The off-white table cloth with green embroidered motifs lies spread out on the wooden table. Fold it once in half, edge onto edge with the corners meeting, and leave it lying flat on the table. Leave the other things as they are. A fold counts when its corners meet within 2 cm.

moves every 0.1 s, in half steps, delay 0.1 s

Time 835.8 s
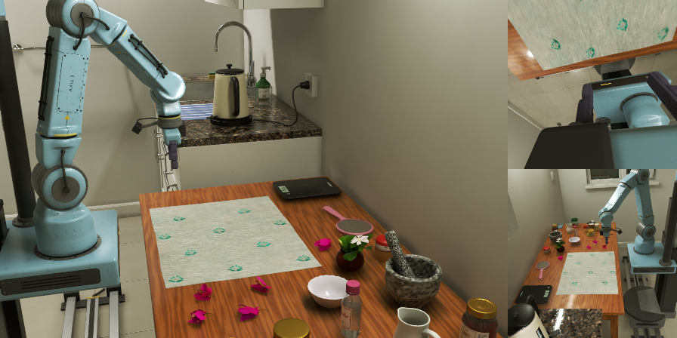C519 R439619619500600501523500403072e393515576

hold
B500504500
B500514500
B500527500
B500540500
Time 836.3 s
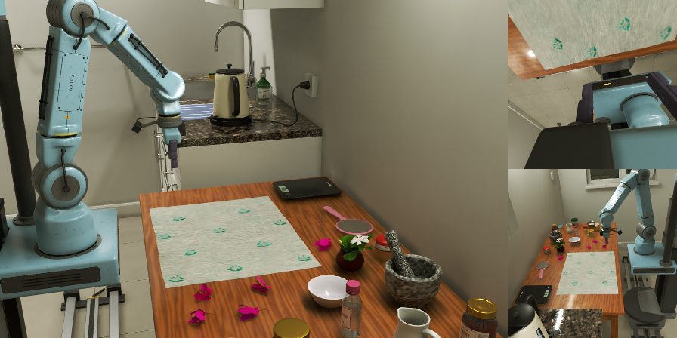C519 R438619623500600501523501403072e393515579

B500550499
B500557499
B500559500
B500558500
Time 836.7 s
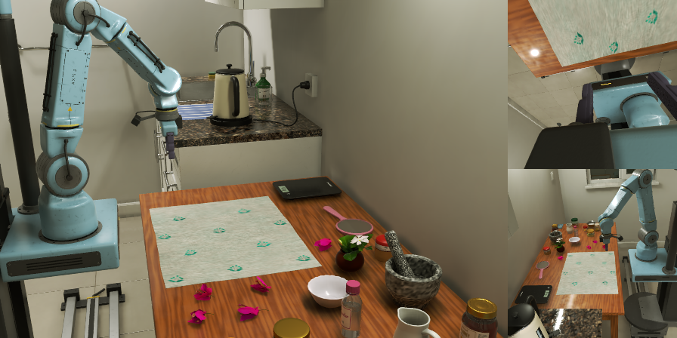C519 R432619647500600501523501403072e386515605

B500554499
B500546499
B499534500
B499522500
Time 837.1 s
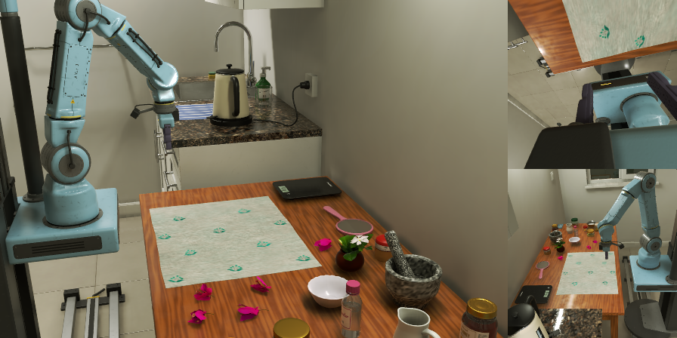C519 R427619667500600500523500403072e382515624

B501509500
hold
hold
hold
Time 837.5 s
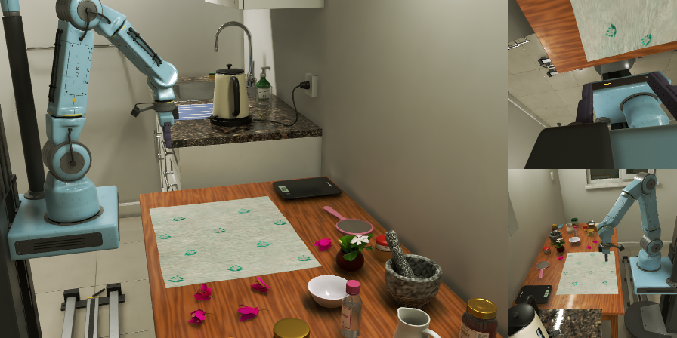C519 R427619669500600501523500403072e381515627

hold
hold
hold
R500504500
R500514500e500514500
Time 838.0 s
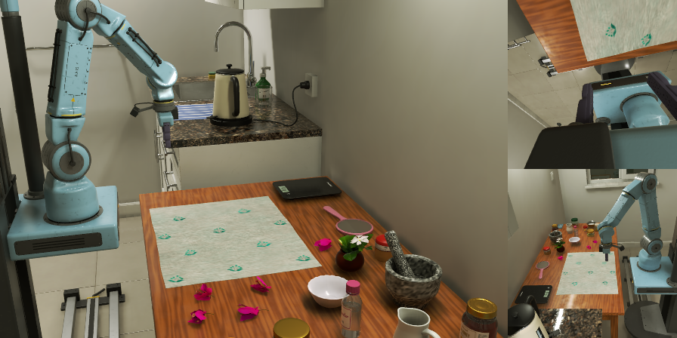C519 R427619669500600501523500403072e381515627

R500528500e498530500
R500542500e500540500
R500552500e506544503
R500550500e506544503
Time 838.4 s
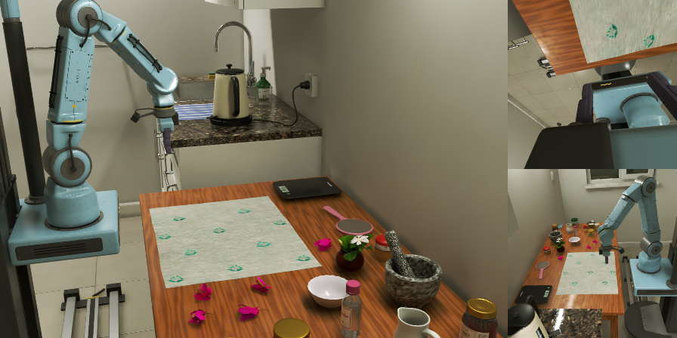C519 R427625669500600501523500403072e382520627

R500542500e500542500
R500540500e500540500
R500540500e500540500
R500540500e500540500
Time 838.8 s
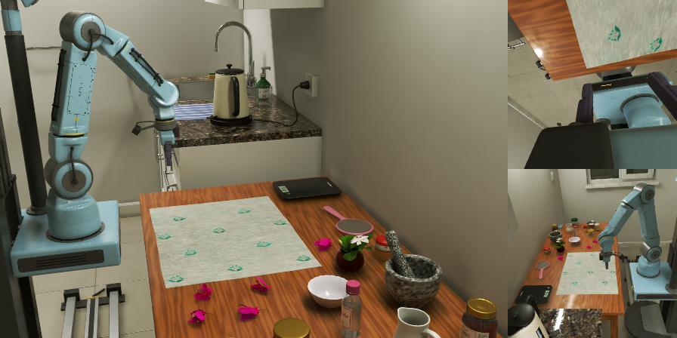C519 R427636669500600501523500403072e383532627

R500538500e498540498
R500538500e498542498
R500532500e494540497
R500520500e491530495
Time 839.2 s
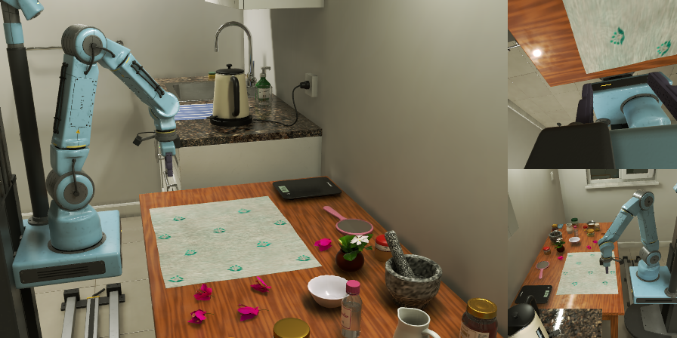C519 R427645669500600501523500403072e382540627

R500508500
hold
hold
hold
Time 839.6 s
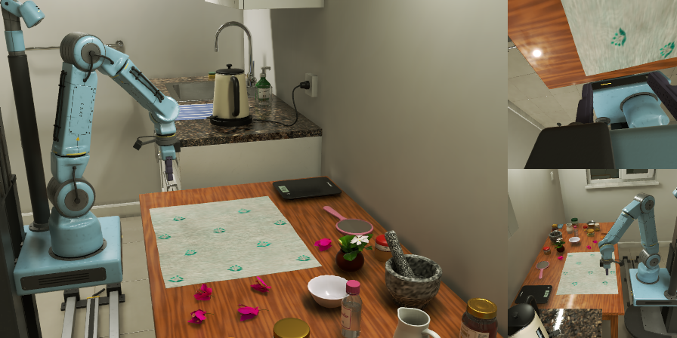C519 R427646669500600501523501403072e381542627

hold
R503504472500506500500
R509508441500512500500
R513510419500518500500
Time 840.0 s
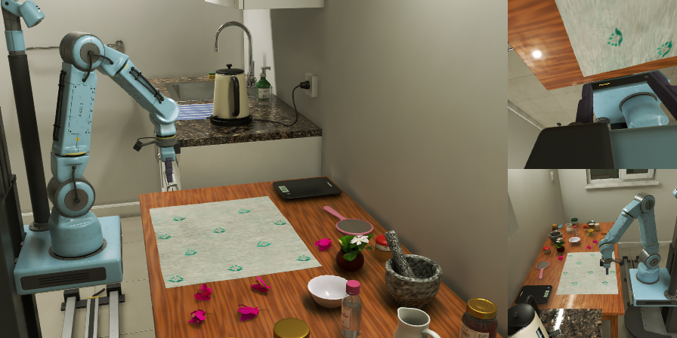C519 R428647665500600500520500402072e381542626

R514512412500520500500
R515514404500522500500
R515514400500522500462
R515512400498522500500
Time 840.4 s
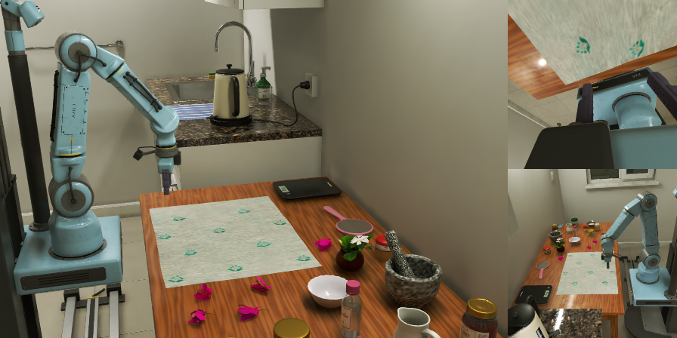C519 R431650643500600501503501400071e378541620

R515514400498522500500
R517514400500522500500
R515514402500522500500
R515514404498522500500
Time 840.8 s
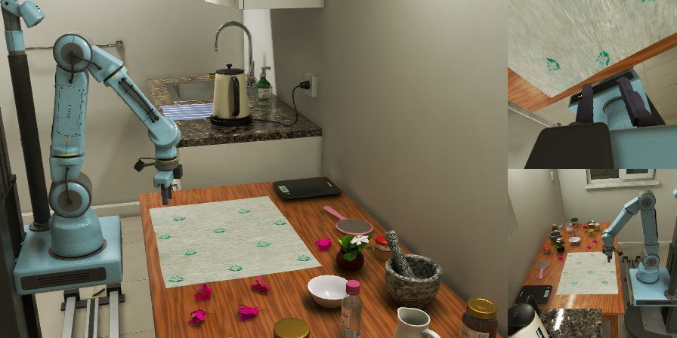C519 R434652623500600501488501401034e379541617

R515514404498522500500
R517514402500522500500
R517516400500522500500
R517518400498522500500
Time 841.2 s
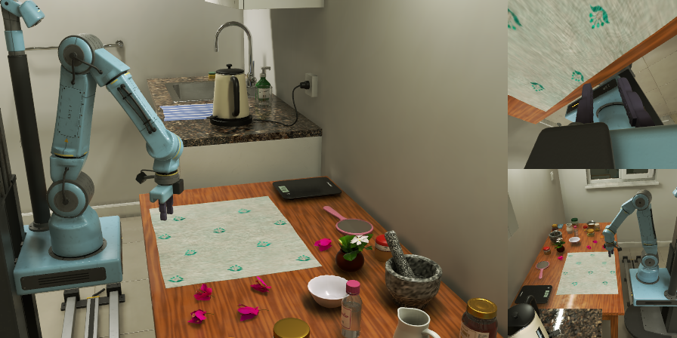C519 R437656602500600501472501404034e384542613

R517518402498522500500
R515520404498522500500
R515522404498520500500
R515526404500518500500
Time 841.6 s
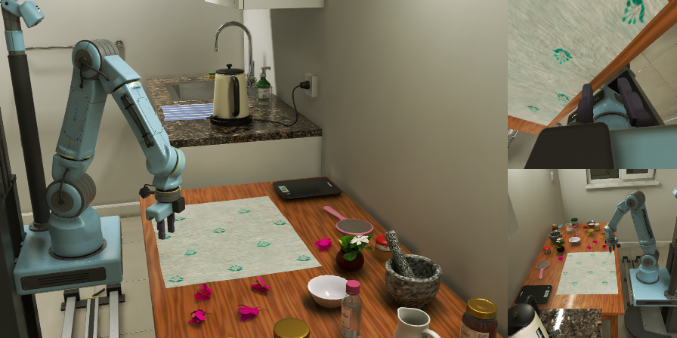C519 R441660578500600500455500411034e398546606

R516532406500516500500
R515538416
R514542430
R509538445
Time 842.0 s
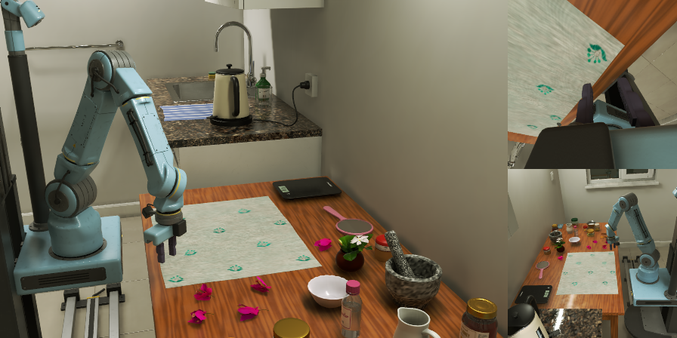C519 R444668560500600500449500414034e409552595

R506530457
R504516478
hold
R500500500
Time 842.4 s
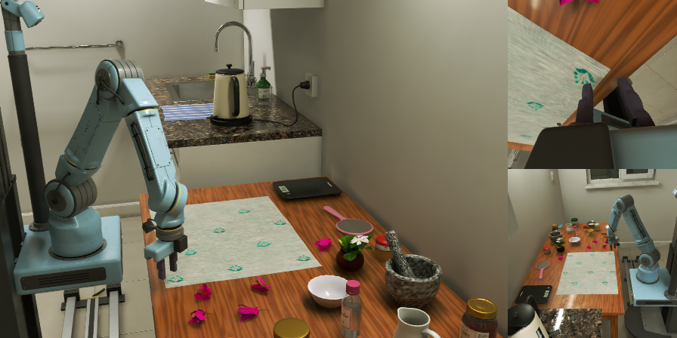C519 R445673554500600500449500414034e413556590

hold
hold
R500504500
R500510498
R500512498
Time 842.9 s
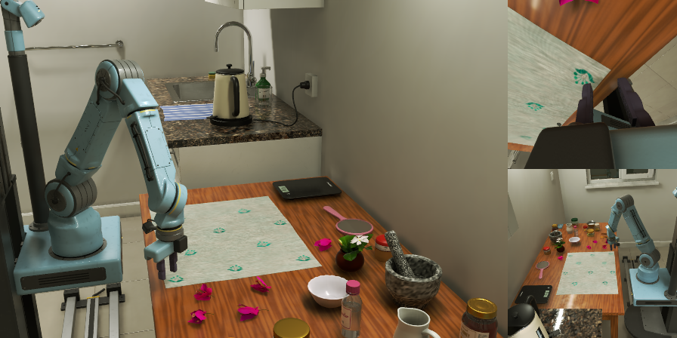C519 R445673554500600500449500414034e413556590

R498510498
R498510498
R500512498
R500512498
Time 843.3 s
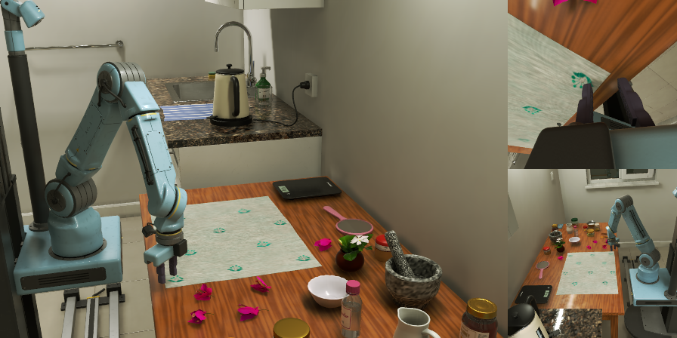C519 R444676553500600500449500414034e415557589

R500512498
R500512500
R500512500
R500510500
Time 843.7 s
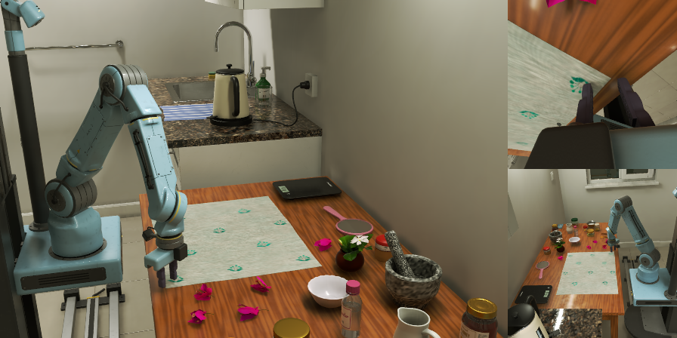C519 R444679553500600500449500414034e416559587

R500510500
R500512500
R500512500
R500512500
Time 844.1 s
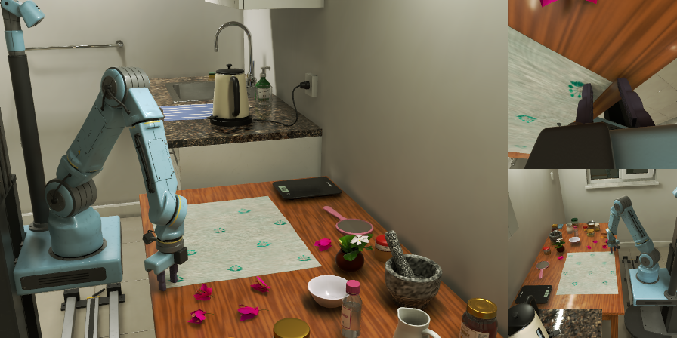C519 R444681553500600500449500414034e418560586

R500500500
hold
hold
hold
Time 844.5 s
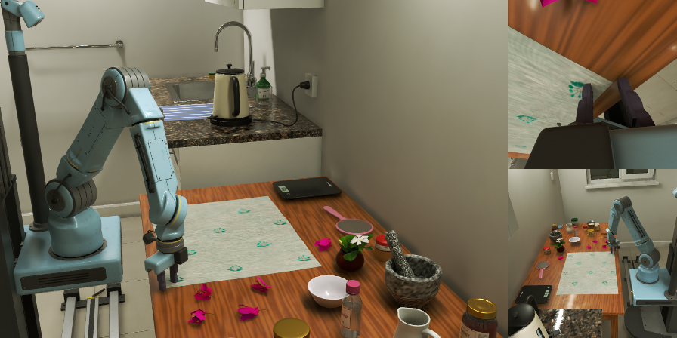C519 R445681553500600500449500414034e417560586

hold
hold
R500502498
hold
R500504498500500500491
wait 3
R500504500500500500492
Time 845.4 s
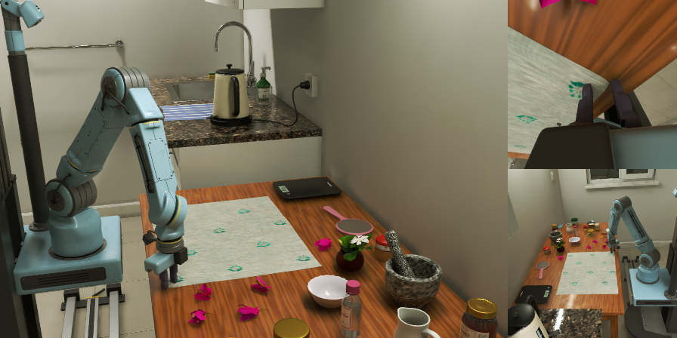C519 R444681553500600500449500414025e417560585

hold
hold
hold
R500504500500500500492
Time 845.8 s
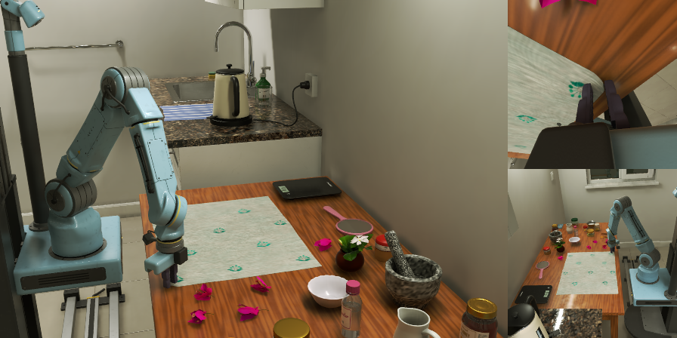C519 R444681553500600500449500414017e417560585

hold
hold
hold
R500504500500500500492
